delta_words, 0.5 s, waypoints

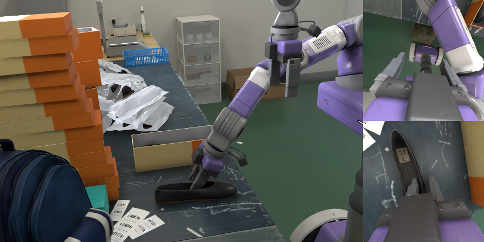R 7 582 935, -44 88 18, -9 -24 97, 31. L 244 298 920, 0 100 0, -17 0 98, 94. Camera 613, -2 38 92, 100 6 0

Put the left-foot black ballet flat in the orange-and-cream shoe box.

R right 0 close 31
